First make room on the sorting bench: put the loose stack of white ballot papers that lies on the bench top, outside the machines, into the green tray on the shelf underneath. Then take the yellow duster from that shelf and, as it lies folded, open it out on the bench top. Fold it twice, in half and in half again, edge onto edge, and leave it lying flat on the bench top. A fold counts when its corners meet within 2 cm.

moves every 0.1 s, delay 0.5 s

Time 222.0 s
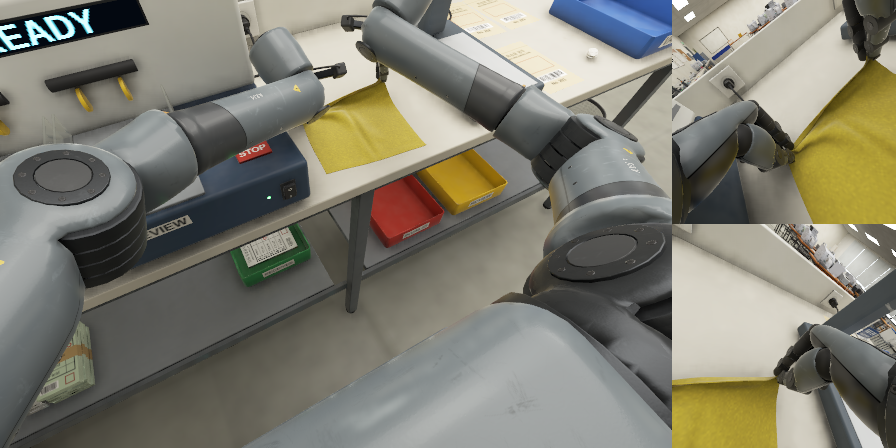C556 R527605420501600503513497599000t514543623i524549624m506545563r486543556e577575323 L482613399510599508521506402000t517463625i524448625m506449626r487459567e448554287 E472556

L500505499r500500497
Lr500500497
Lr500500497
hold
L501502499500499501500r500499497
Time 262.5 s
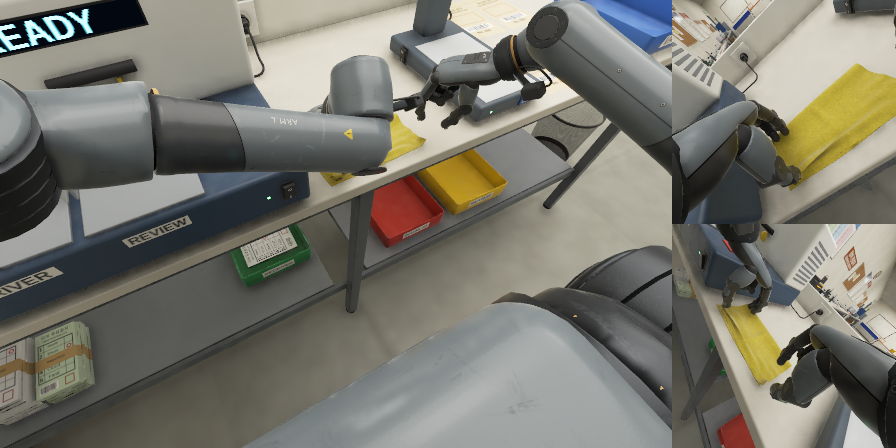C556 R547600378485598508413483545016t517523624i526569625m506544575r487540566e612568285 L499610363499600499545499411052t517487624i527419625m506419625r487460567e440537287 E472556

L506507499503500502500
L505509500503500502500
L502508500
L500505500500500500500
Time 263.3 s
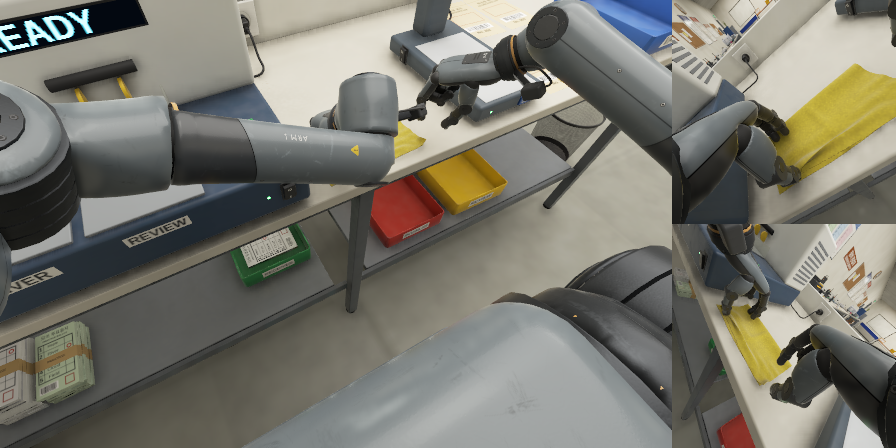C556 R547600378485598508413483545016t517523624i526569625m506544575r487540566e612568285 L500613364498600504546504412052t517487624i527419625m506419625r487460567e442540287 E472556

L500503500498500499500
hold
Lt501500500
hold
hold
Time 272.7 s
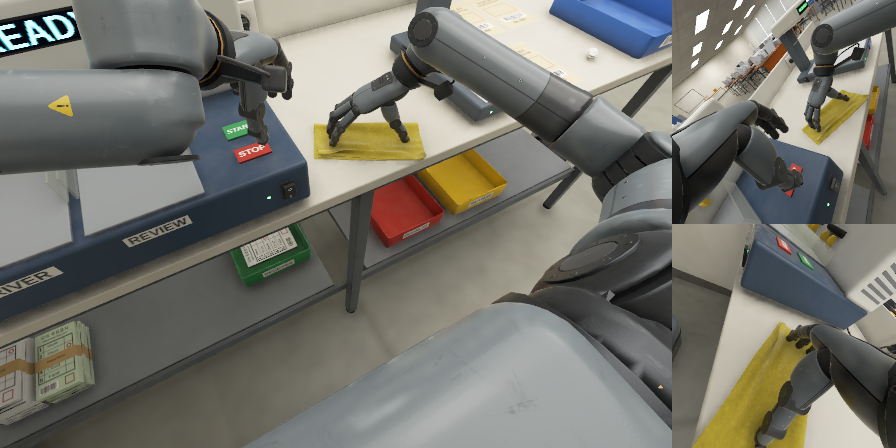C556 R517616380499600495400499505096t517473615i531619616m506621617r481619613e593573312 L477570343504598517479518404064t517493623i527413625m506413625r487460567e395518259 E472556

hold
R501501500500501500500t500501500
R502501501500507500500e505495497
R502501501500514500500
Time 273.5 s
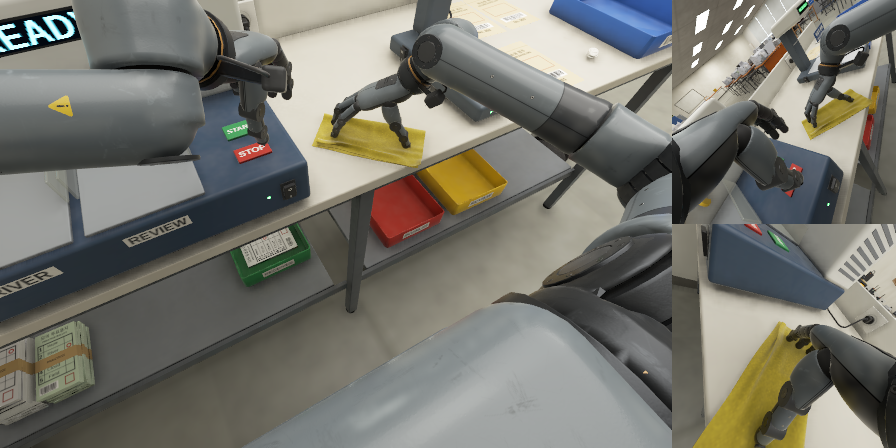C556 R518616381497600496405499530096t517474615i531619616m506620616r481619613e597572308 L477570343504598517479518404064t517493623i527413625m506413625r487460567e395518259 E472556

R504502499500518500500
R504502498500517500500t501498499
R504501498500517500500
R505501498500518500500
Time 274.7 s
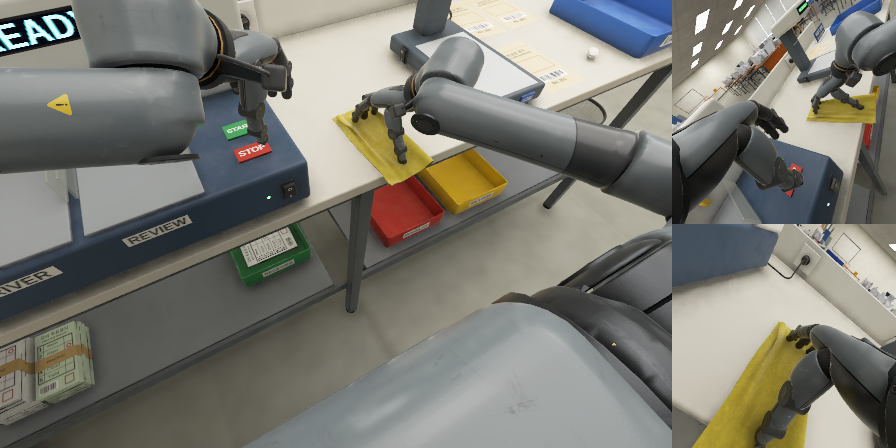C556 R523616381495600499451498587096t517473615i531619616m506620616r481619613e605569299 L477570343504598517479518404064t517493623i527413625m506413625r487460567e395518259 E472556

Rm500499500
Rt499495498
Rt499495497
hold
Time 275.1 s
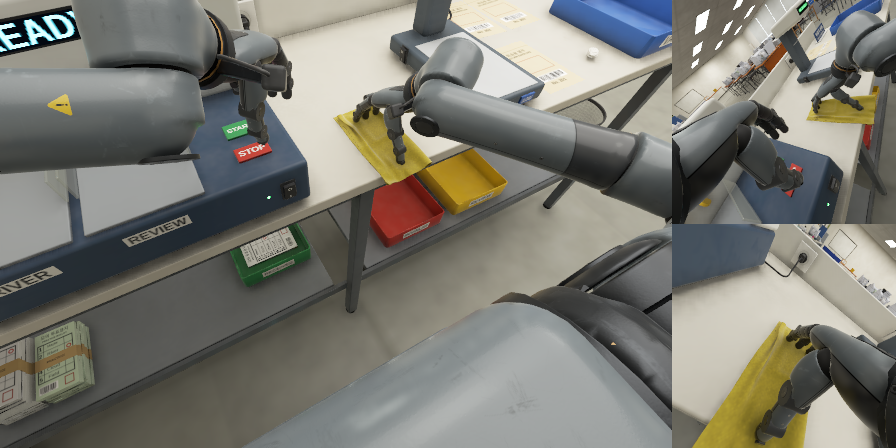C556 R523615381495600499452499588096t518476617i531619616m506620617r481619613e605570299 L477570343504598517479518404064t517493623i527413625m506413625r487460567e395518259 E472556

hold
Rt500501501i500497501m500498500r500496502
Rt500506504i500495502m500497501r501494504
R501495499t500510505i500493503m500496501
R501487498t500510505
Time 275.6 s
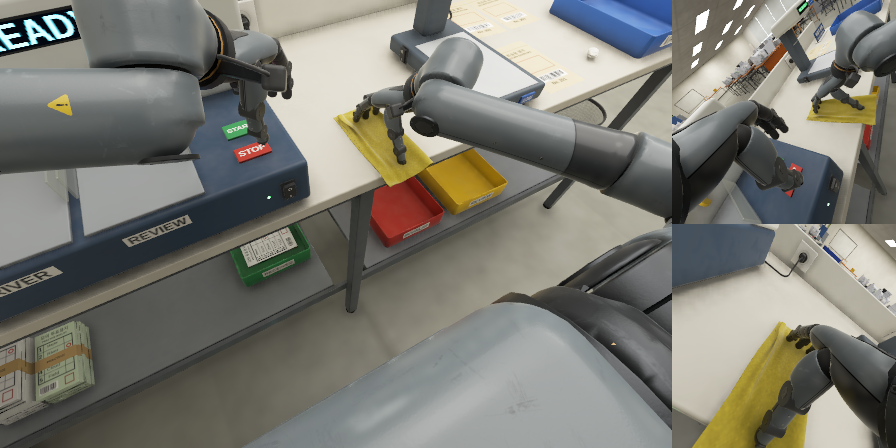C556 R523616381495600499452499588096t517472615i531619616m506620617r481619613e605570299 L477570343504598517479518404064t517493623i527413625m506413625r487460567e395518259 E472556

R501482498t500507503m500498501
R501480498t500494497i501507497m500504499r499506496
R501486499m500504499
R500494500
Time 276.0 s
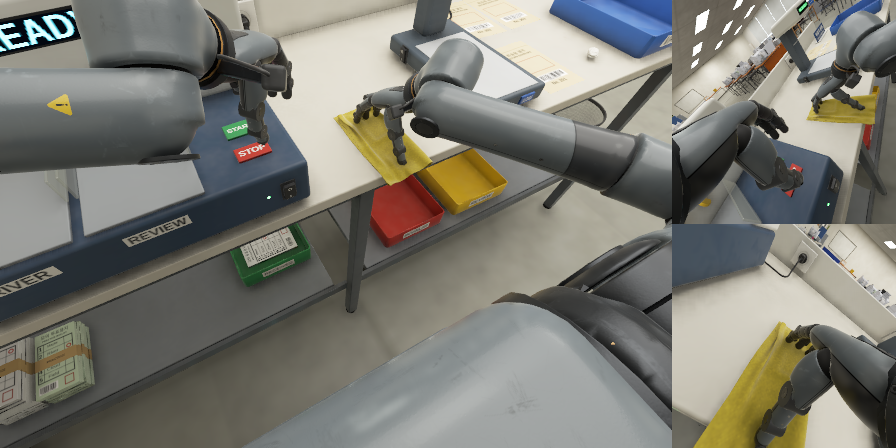C556 R523615381494600499452498588096t517474616i530615617m506619617r481615616e605570299 L477570343504598517479518404064t517493623i527413625m506413625r487460567e395518259 E472556

hold
hold
R501499498501500501500t500499499i500499501m500499500r500499501
R506496490504500507500t500505501i499493504m500494504r501493504
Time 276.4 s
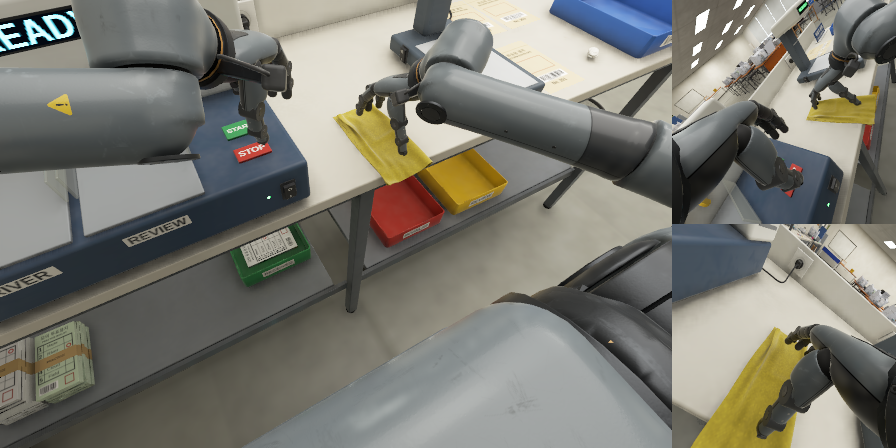C556 R524608380495600499452498588096t517478618i530616617m506618617r481617615e606566299 L477570343504598517479518404064t517493623i527413625m506413625r487460567e395518259 E472556

R511492481507499513500t500511505i499487508m500488508r501488507
R515490477509499515500t500512506i499487507m500488507r501488506
R516490477510499516500t500510505i499488505m500487504r501489504
R516492477510499516500t500503501i499486502m500487501r501490501
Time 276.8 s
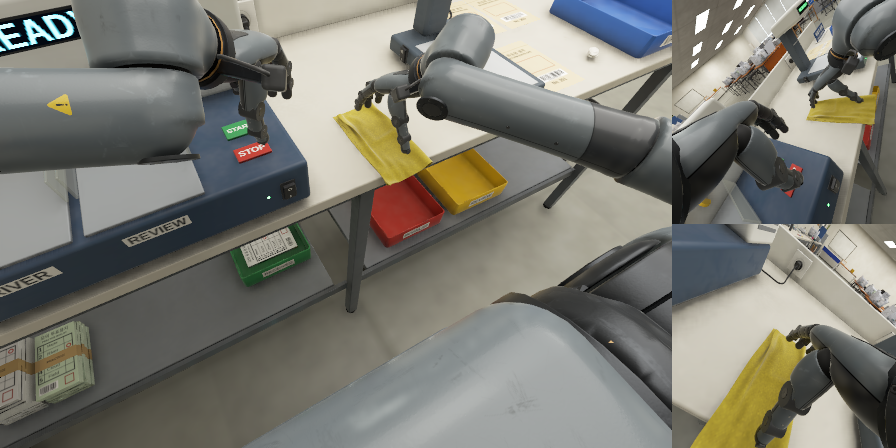C556 R524608380494600499452498588096t517474616i531619616m506620617r481620613e606566299 L477570343504598517479518404064t517493623i527413625m506413625r487460567e395518259 E472556

R515495478510499515500t500505502i499490500m500488500r501489500
R514499478513500513500t500509502i499492499m500488500r501488500
R513503477515500511500t500510502i499491499m500488500r501487500
R512506476516500509500t500509501i499488500m500488500r501487500
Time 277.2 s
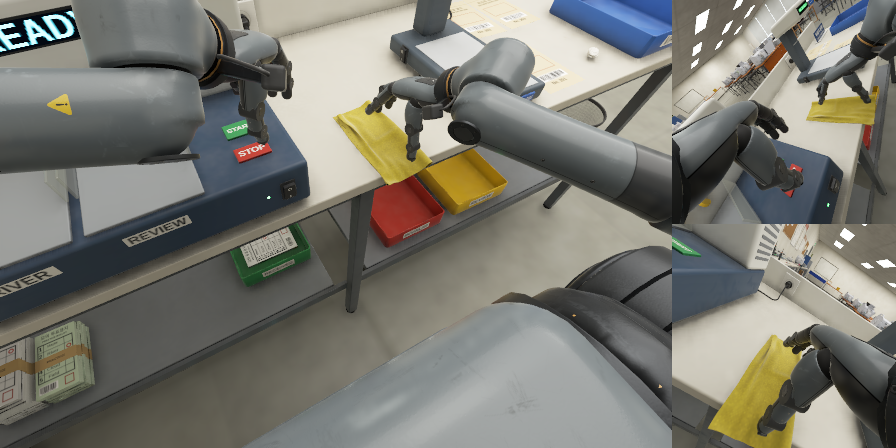C556 R528604372476597510453480586096t517484621i529606623m506608624r482608620e612570284 L477570343504598517479518404064t517493623i527413625m506413625r487460567e395518259 E472556

R512509477516500509500t500510500i499488500m500488500r501488500
R511510478516500509500t500511500i499488500m500488500r501488500
R512511480516500509500t500511500i500495500m500495500r500495500
R510514483516500509500t500511500i500495500m500495500r500495500e511467497
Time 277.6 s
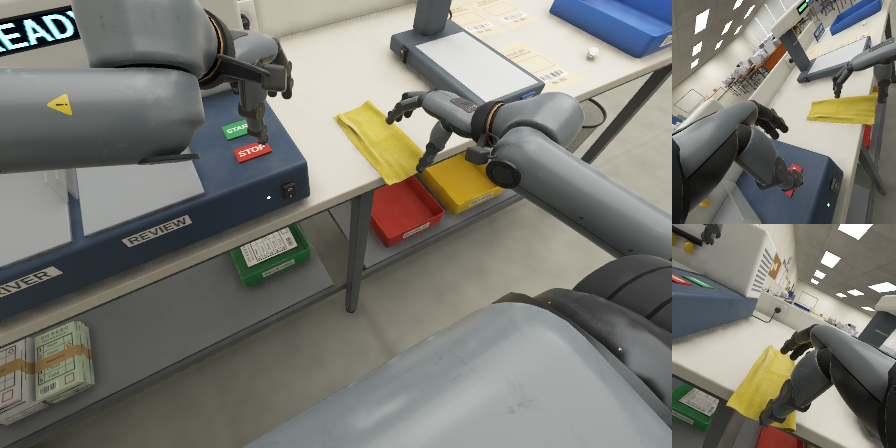C556 R534602363457586526459455579083t517493623i528592625m506592625r483593621e613580259 L477570343504598517479518404064t517493623i527413625m506413625r487460567e395518259 E472556

R508519488516500509500t500511500m500497500r500497500e505489504
R503524493516500509500t500510500r500497500e501507512
R500526497515500508500t500502500i500497500m500498500e499516517
R499517499509499505500t500501500i500499500m500499500e498513513
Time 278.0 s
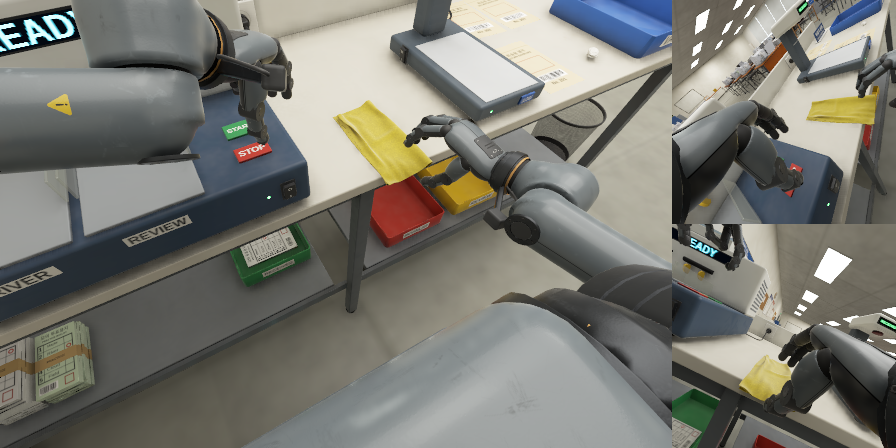C556 R538605354447571546466432565055t517505624i526577625m506577625r485577621e612576240 L477570343504598517479518404064t517493623i527413625m506413625r487460567e395518259 E472556

R500506500503499502500t500502500i500499500e499505505
Rt500508499i500497500m500498500e500500501
Rt500502500i500500499m500499500
R499500501t500502500i500498500m500498500r500498500
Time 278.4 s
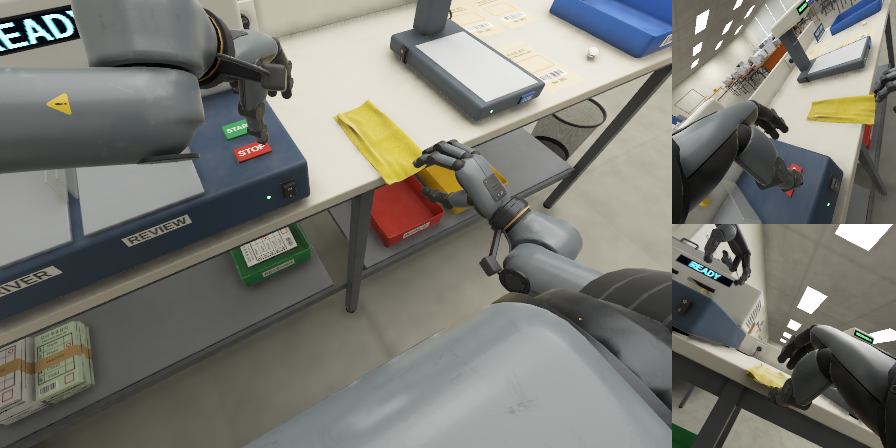C556 R541613350440551561476415546039t517518624i526573625m506574625r485574621e615569240 L477570343504598517479518404064t517493623i527413625m506413625r487460567e395518259 E472556

R496501506500500500500m500499500r500495500
R494501511501500501500t500505499i500497500
R493502514t500502500i500499500m500498500r500499500
R493502514501500501500t500502500i500499500m500499500r500499500
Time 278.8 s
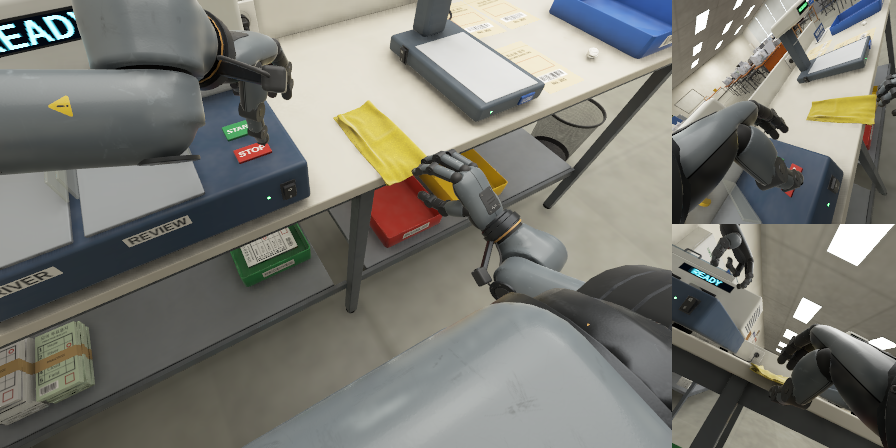C556 R541616350438545564478412541033t517522623i526571625m506572625r485574621e615573244 L477570343504598517479518404064t517493623i527413625m506413625r487460567e395518259 E472556

R493502514t500506499i500497499m500498499r500499500
R493502512502500500500t500501500i500499500m500499500
R495501507t500505499i500498500m500498500
R499500503t500498501i500501501m500499501
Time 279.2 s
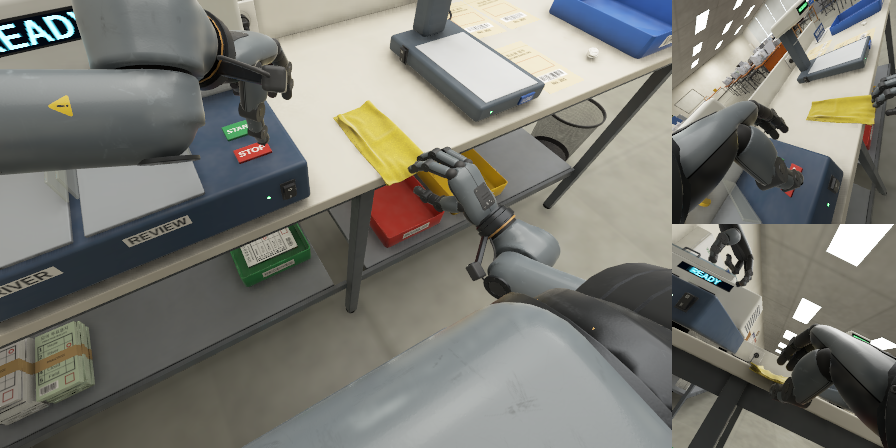C556 R539616353437544564479411541029t517524623i526569624m506571625r485569621e614575245 L477570343504598517479518404064t517493623i527413625m506413625r487460567e395518259 E472556

hold
hold
hold
R500499499t500504500i500497500m500496500r500498500
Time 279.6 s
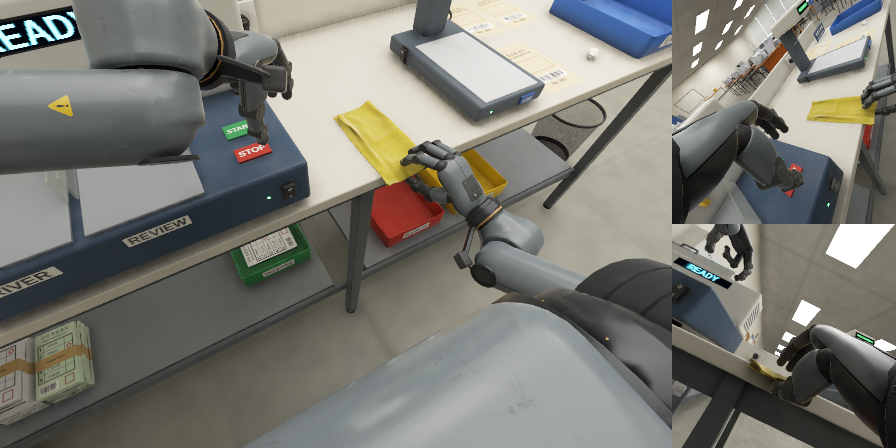C556 R536617359437542565479410539025t517527623i525567624m506569624r485569621e612581250 L477570343504598517479518404064t517493623i527413625m506413625r487460567e395518259 E472556

R501499498t500506500i499494500m500494500r500496500
R501499498t500506500m500494500r500496500
R501499498t500505500i499494500m500494500r500496500
R501499498t500505500i499494500m500494500r500496500
R501499498t500505500i499494500m500494500r500496500
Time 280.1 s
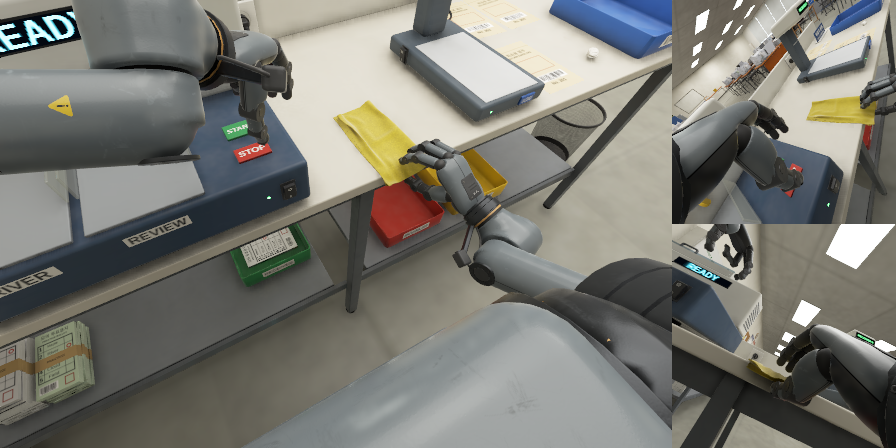C556 R536617359437542565479410539026t517525624i525568625m506568625r485568621e612581251 L477570343504598517479518404064t517493623i527413625m506413625r487460567e395518259 E472556

R500499499t500505500i499493500m500494500r500496500
Rt500506499i499493499m500494499r500496500
Rt500506499i499493499m500494499r500496500
Rt500505500i499494499m500494500r500495500
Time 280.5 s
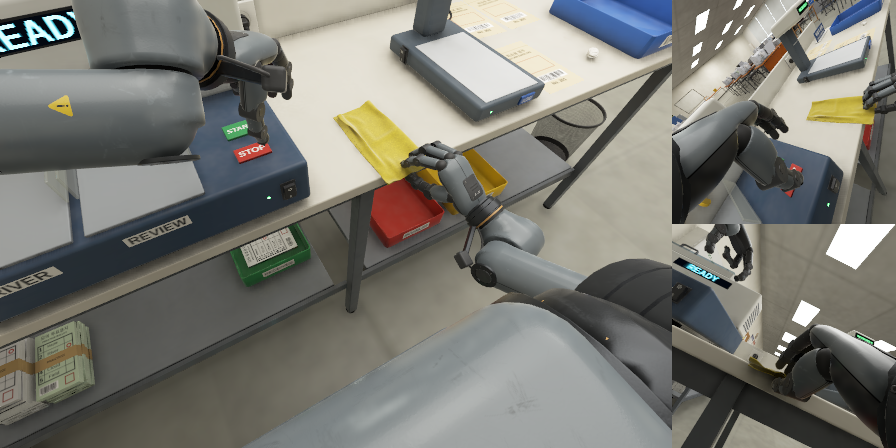C556 R536617358437542565479410539012t517532624i525561625m506560625r486564621e612581250 L477570343504598517479518404064t517493623i527413625m506413625r487460567e395518259 E472556

Rt500506500r500495500
Rt501506498m500497498r501492500
Rt501512496i499492497m500495497r501493500
Rt502516495i499490497m500493497
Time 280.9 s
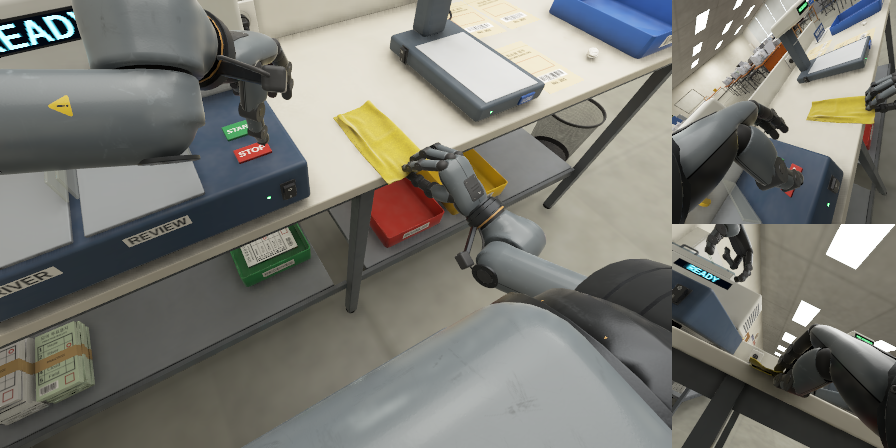C556 R537616358437542565479410539000t517538624i524553625m506553625r486559621e612580250 L477570343504598517479518404064t517493623i527413625m506413625r487460567e395518259 E472556

hold
hold
hold
hold
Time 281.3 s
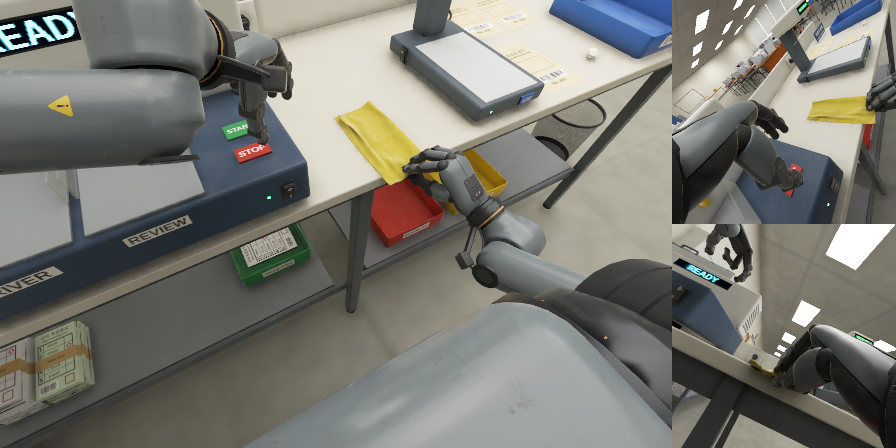C556 R537616358437542565479410538000t516537625i524551625m506551626r487551621e612580250 L477570343504598517479518404064t517493623i527413625m506413625r487460567e395518259 E472556

hold
hold
hold
hold
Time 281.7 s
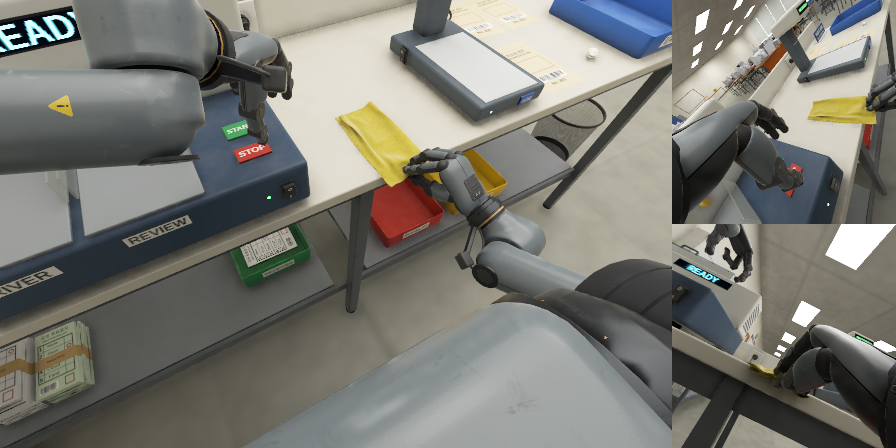C556 R537616358437542565479410538000t516537625i524550625m506550626r487549621e612580250 L477570343504598517479518404064t517493623i527413625m506413625r487460567e395518259 E472556

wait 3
R498489504492500497500
R496477508485500493500
R493473511483500491500
R493475512484500490500
R492477513484500490500
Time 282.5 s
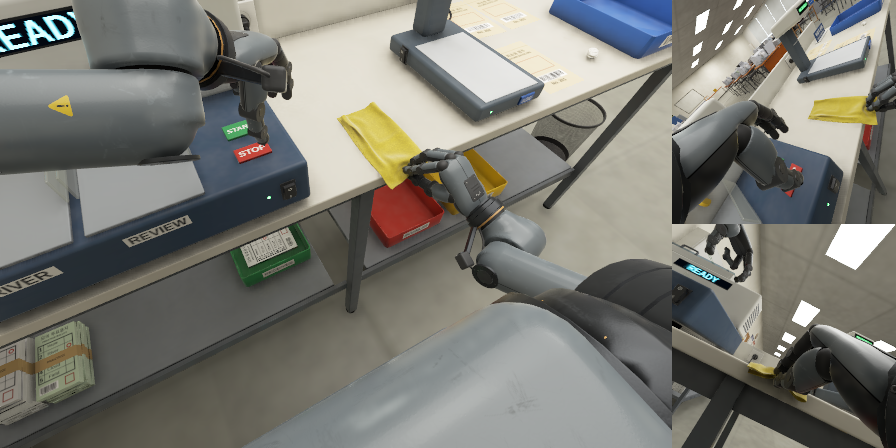C556 R537616358437542565479410538000t516537625i524550625m506551626r487548621e612580250 L477570343504598517479518404064t517493623i527413625m506413625r487460567e395518259 E472556

R492479514483500491500
R492481516483500491500
R492484517483500490500
R492487518483500490500
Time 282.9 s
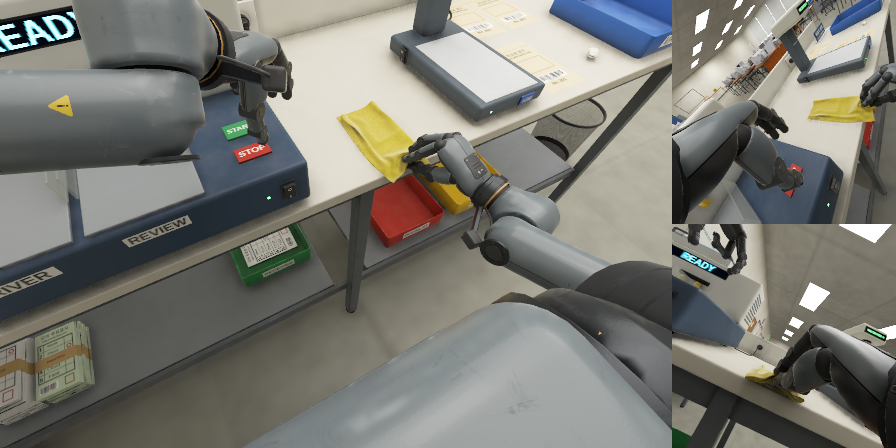C556 R535610361441558556473420553000t516537625i524549625m506550626r487548621e612580246 L477570343504598517479518404064t517493623i527413625m506413625r487460567e395518259 E472556

R492488518483500491500
R490489518483500491500
R490491519483500490500t502517495
R490491520483500490500
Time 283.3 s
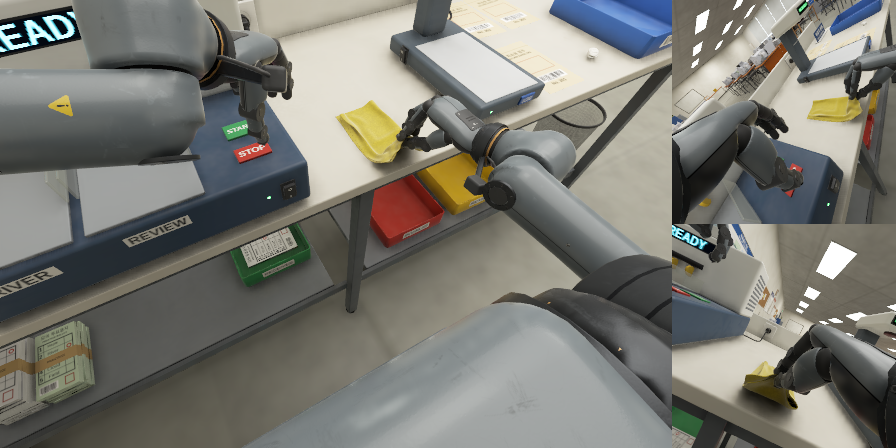C556 R532601366450577539463440571000t516537625i524549624m506550626r487548621e607590253 L477570343504598517479518404064t517493623i527413625m506413625r487460567e395518259 E472556

R491491519485500491500
R495494511491500495500
hold
hold
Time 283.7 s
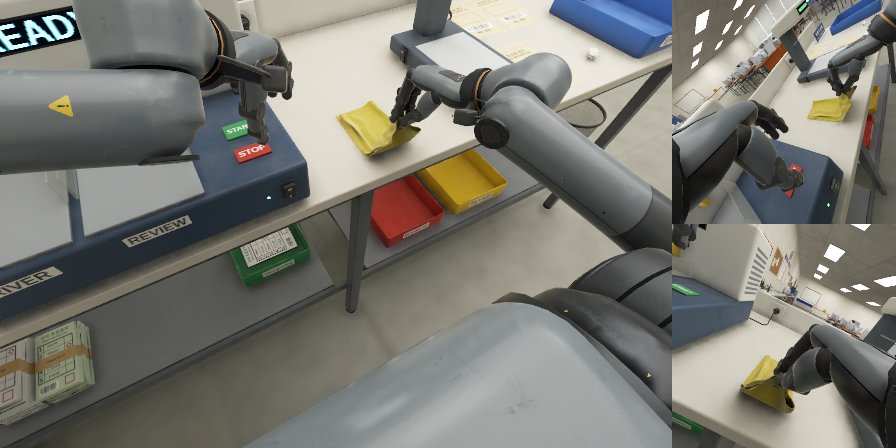C556 R528596373461591517456466583000t516537625i524549624m506550626r487548621e610583275 L477570343504598517479518404064t517493623i527413625m506413625r487460567e395518259 E472556

hold
hold
hold
hold
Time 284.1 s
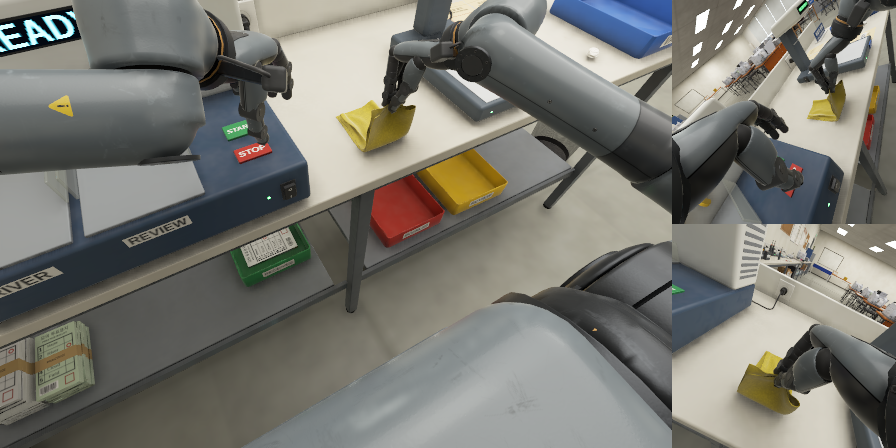C556 R526593380472596497454489588000t516537625i524549624m506550626r487548621e608570293 L477570343504598517479518404064t517493623i527413625m506413625r487460567e395518258 E472556

hold
hold
hold
hold
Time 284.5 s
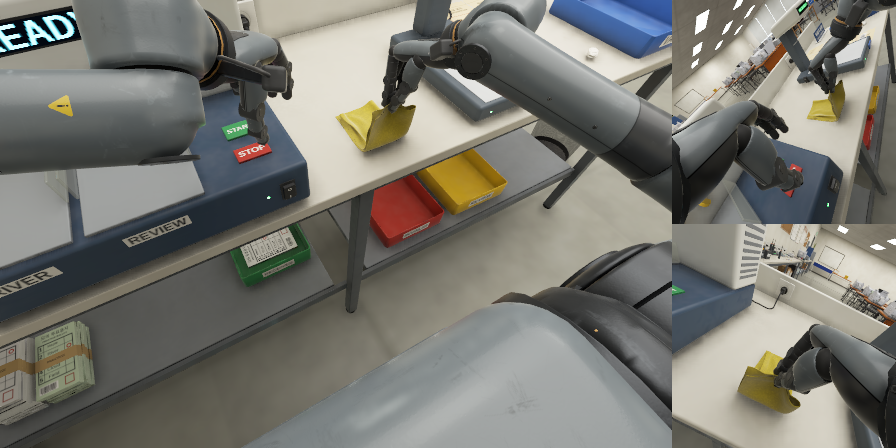C556 R525593380472596497454489588000t516537625i524549624m506550626r487548621e608570293 L477570343504598517479518404064t517493623i527413625m506413625r487460567e395518259 E472556

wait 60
R495503508493500496500
R490505517487500493500
R490505521485500492500
R491507520485500492500
R491507519486500492500
R490508518487500492500
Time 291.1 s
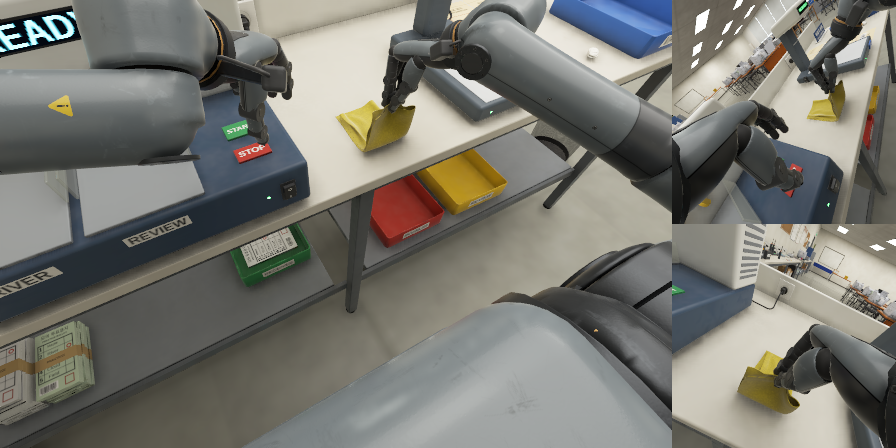C556 R525593380473596496454491588000t516537625i524549624m506550626r487548621e608570293 L477570343504598517479518404064t517493623i527413625m506413625r487460567e395518259 E472556

R490510517487500492500
R491511517487500492500
R491512516488500493500
R492512514489500493500
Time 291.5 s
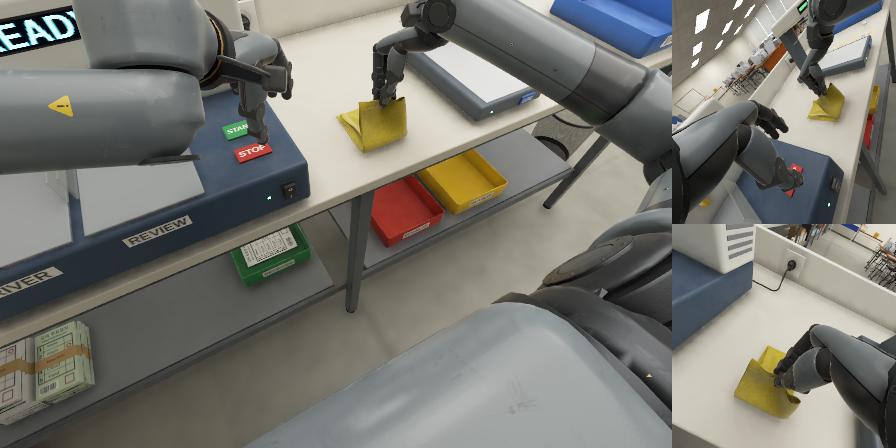C556 R522596388484595473454517587000t516538625i524549624m506550626r487548621e600563309 L477570343504598517479518404064t517493623i527413625m506413625r487460567e395518259 E472556

R495507509493500495500
hold
hold
hold
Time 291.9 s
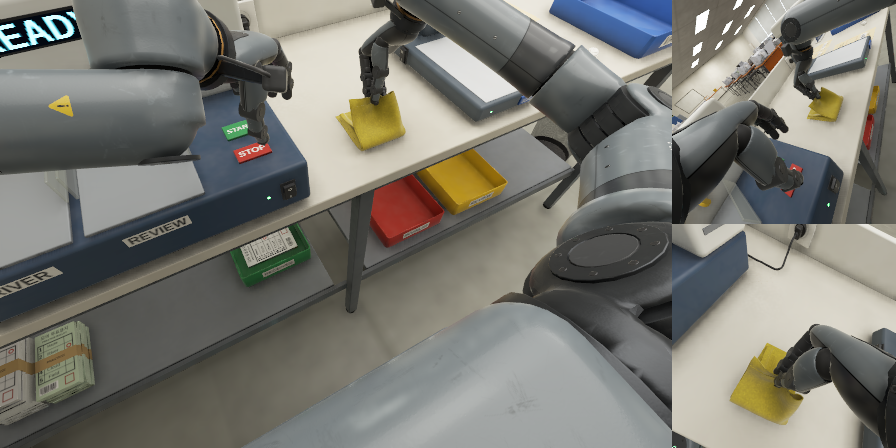C556 R518601395494589454457540581000t516538625i524549624m506550626r487548621e584565322 L477570343504598517479518404064t517493623i527413625m506413625r487460567e395518259 E472556

R500500500
hold
hold
hold
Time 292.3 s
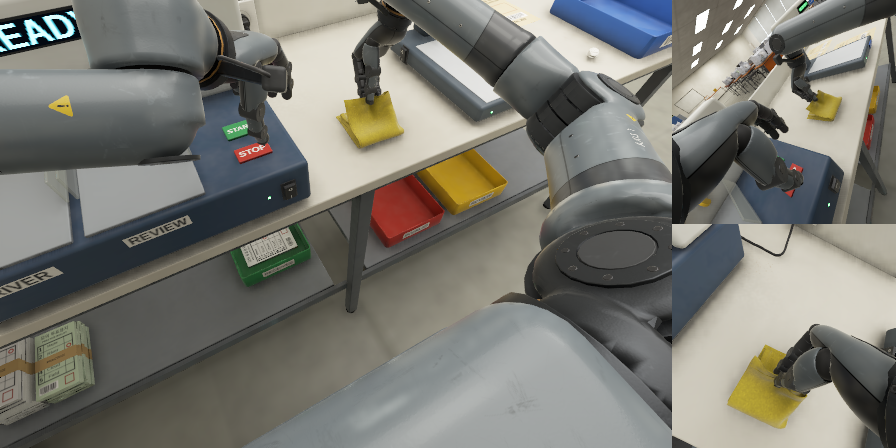C556 R517603398499584446460549577000t516538625i524549624m506550626r487548621e573565328 L477570343504598517479518404064t517493623i527413625m506413625r487460567e395518259 E472556

hold
hold
R499500500
hold
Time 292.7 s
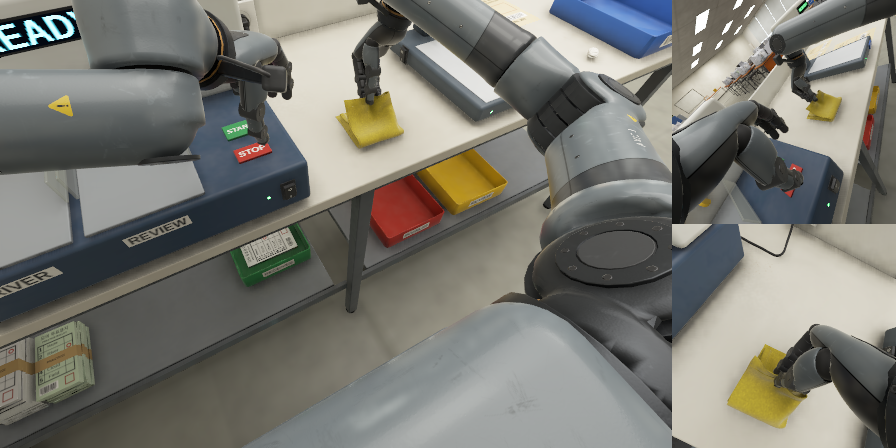C556 R517603398499585447460549578000t516538625i524549624m506550626r487548621e573565328 L477570343504598517479518404064t517493623i527413625m506413625r487460567e395518259 E472556

R500500500
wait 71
R498500504498500499500
R496500508496500498500
R494501510496500498500
R495503510496500498500
R495504509496500498500
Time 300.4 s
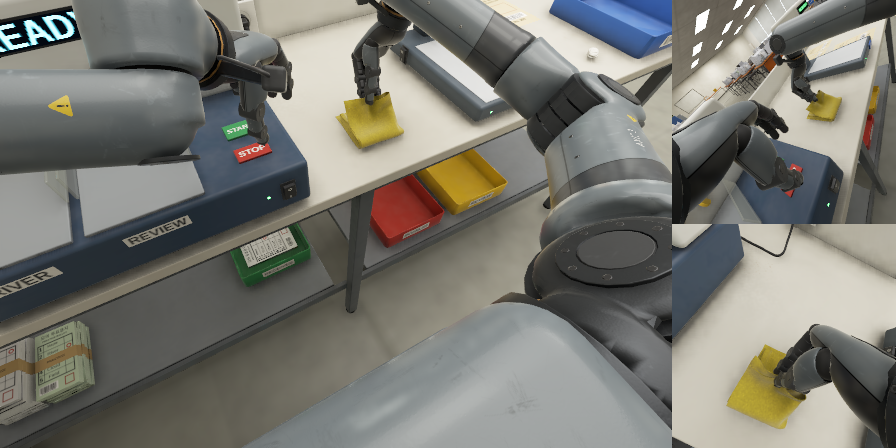C556 R516603398499585447460549578000t516538625i524549624m506550626r487548621e573565328 L477570343504598517479518404064t517493623i527413625m506413625r487460567e395518259 E472556

R496504508497500498500
R497503504
R499501501500500499500
hold
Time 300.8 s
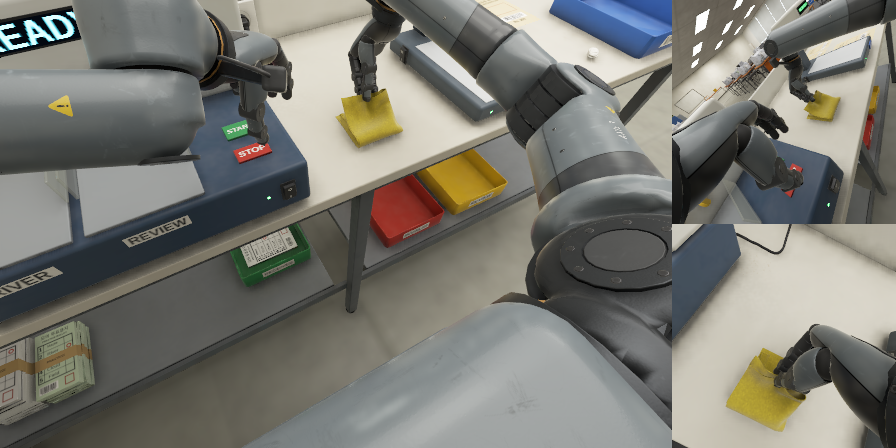C556 R515604401501581442461554575000t516538625i524549624m506550626r487548621e567564331 L477570343504598517479518404064t517493623i527413625m506413625r487460567e395518259 E472556

hold
hold
hold
hold
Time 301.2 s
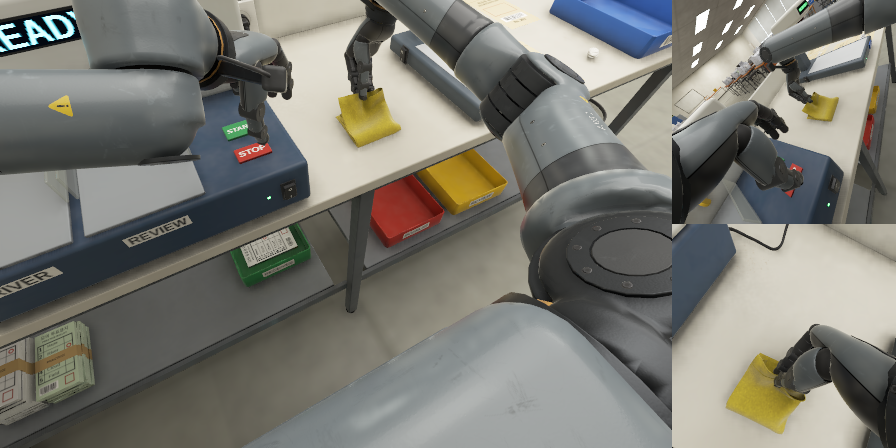C556 R514605403502579439462557573000t516538625i524549624m506550626r487548621e559562334 L477570343504598517479518404064t517493623i527413625m506413625r487460567e395518259 E472556

R501499500
hold
hold
hold
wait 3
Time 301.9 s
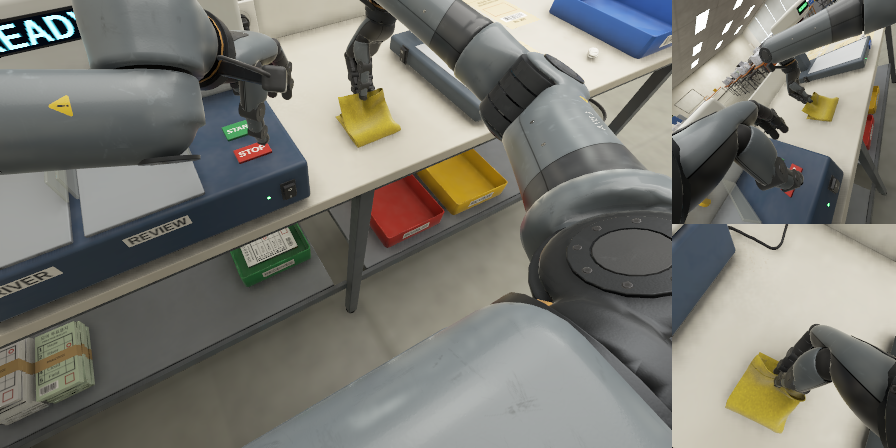C556 R514605404503579439462557573000t516538625i524549624m506550626r487548621e559562334 L477570343504598517479518404064t517493623i527413625m506413625r487460567e395518259 E472556

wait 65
R499503500499499499500
R498507501499498497500
R497508503499498496500
R497507503498498496500
R498508502498498496500
R498507502499498496500
R499504501
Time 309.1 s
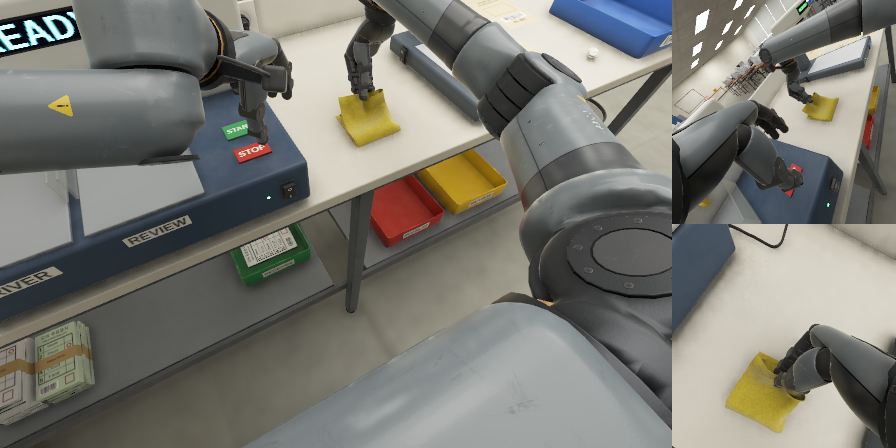C556 R514606404504579438462558572000t516538625i524549624m506550626r487548621e558562334 L477570343504598517479518404064t517493623i527413625m506413625r487460567e395518259 E472556

hold
hold
hold
hold
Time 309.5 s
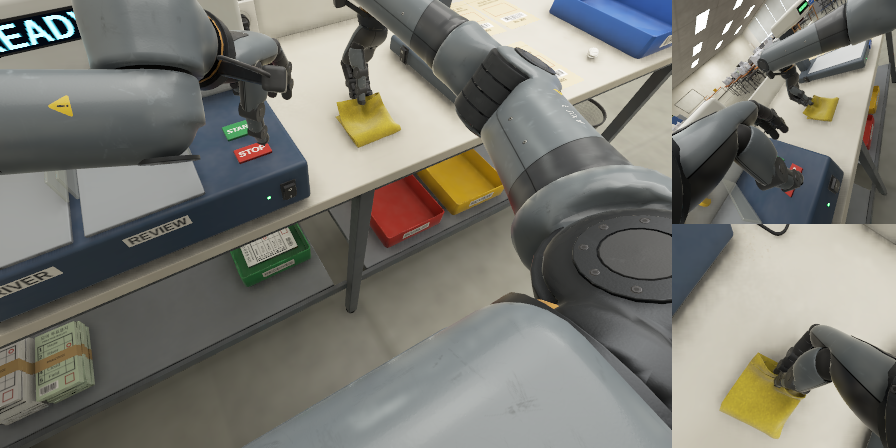C556 R513610405511576436464563569000t516538625i524549624m506550626r487548621e551561335 L477570343504598517479518404064t517493623i527413625m506413625r487460567e395518259 E472556

hold
hold
hold
hold
hold
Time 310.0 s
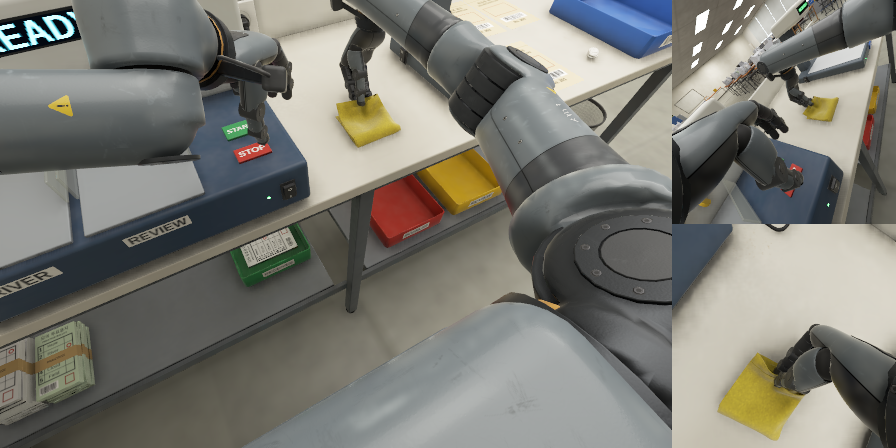C556 R513610405512576436464563569000t516538625i524549624m506550626r487548621e549561336 L477570343504598517479518404064t517493623i527413625m506413625r487460567e395518259 E472556

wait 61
R499499502501500500500
R498498504502500500500t502510496i500499499m500499497r500505501
R497497504503499501500t501498498i501510501m500509499r499514501
R497497504503499501500t501490499i501515501m500515500r499516500
R496497506505499501500t501488499i502517500m500513499r499511499
R495497508508499502500i501512499m500509499r499508499
R495495508509499502500
R497493506510499503500t500499500i500501500
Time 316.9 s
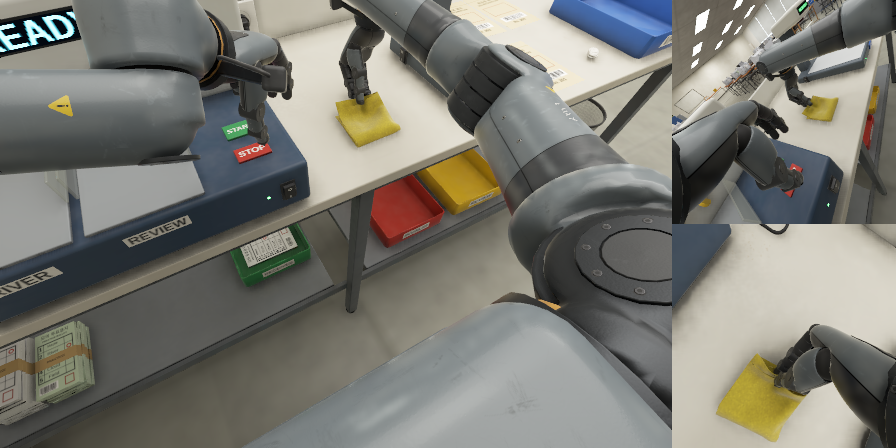C556 R512610406512577438464562570000t516538625i524549624m506552625r487551621e548561336 L477570343504598517479518404064t517493623i527413625m506413625r487460567e395518259 E472556

R499487502512499505500
R502482497514499506500
R503479494516499506500
R503480493515499506500e539501487
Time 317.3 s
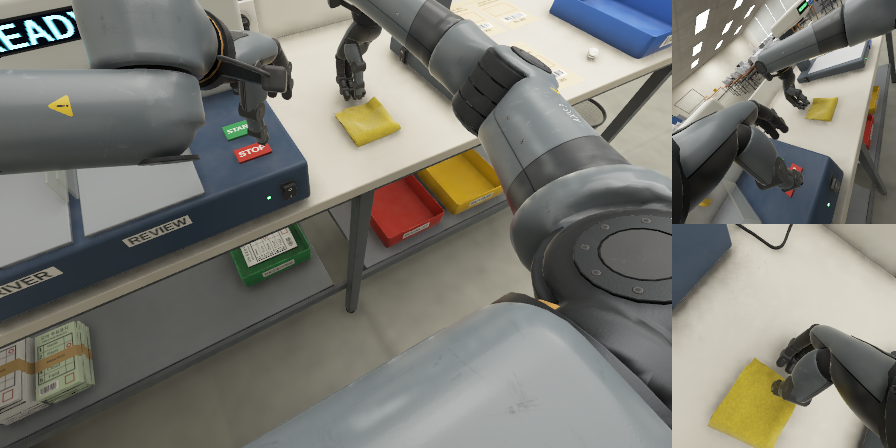C556 R511608409511583446461554575023t517527623i525567625m506566624r486566621e550561336 L477570343504598517479518404064t517493623i527413625m506413625r487460567e395518259 E472556

R501488495509499504500e524497492
R500496498e508499497
hold
hold
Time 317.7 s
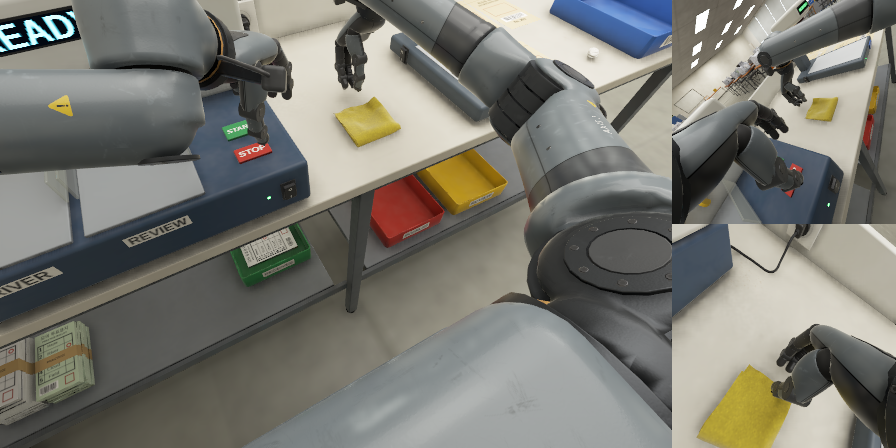C556 R510603410506593463457536583024t517527623i525567625m506567624r486567621e562563333 L477570343504598517479518404064t517493623i527413625m506413625r487460567e395518259 E472556

hold
hold
hold
hold
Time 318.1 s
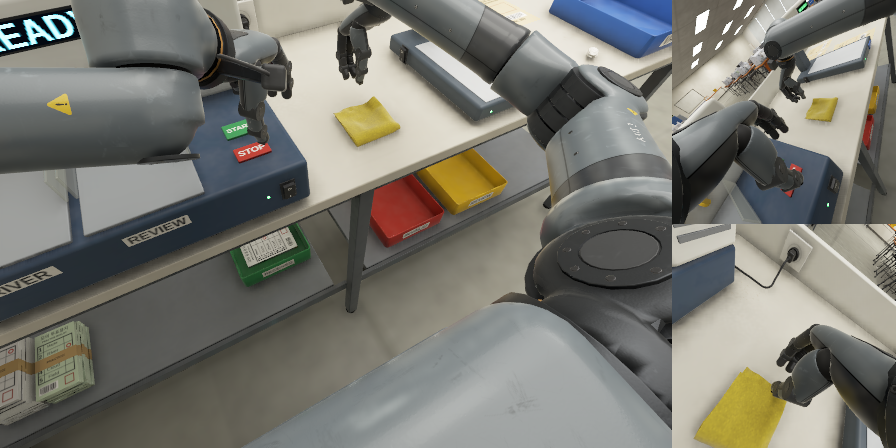C556 R510598409502597474455524586024t517527623i525567625m506567624r486567621e573563329 L477570343504598517479518404064t517493623i527413625m506413625r487460567e395518259 E472556

hold
R501500497501492501500t500494500i501506500m500506500r499506500
R502500494502485502500t500489500i501512500m500511500r499511500
R502500493503482503500t500486500i501514500m500514500r499513500
R502500493503481503500r499509500
R502500493503481502500
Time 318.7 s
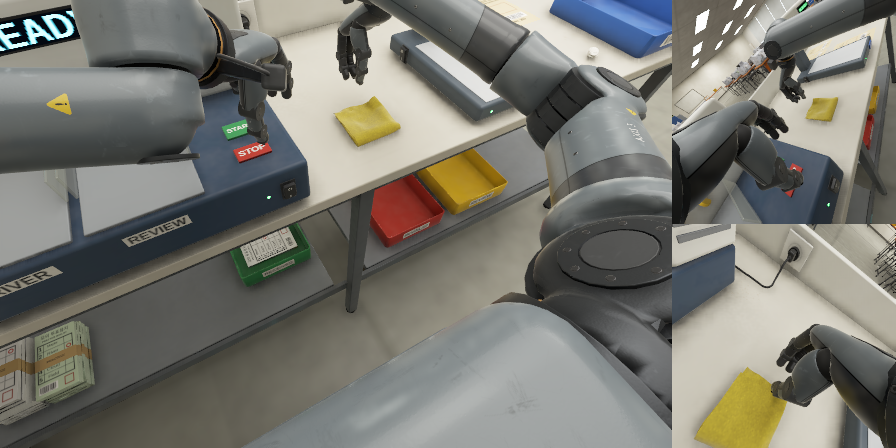C556 R510598409502597474455524586024t517527623i525567625m506567624r486567621e573563329 L477570343504598517479518404064t517493623i527413625m506413625r487460567e395518259 E472556

R502499494503481502500
R503500494503481502500
R503501493503482502500
R503501493503481502500
